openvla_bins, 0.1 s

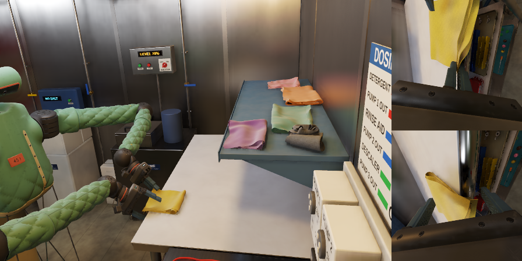R -181 325 1323, 85 49 22, -53 80 27, 98. L -180 263 1440, 74 66 -16, -48 68 56, 5. Base. Camera 1646, -8 -94 -34

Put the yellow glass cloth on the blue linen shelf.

128 127 128 128 129 128 217 128 128 128 128 128 128 14 128 128 128
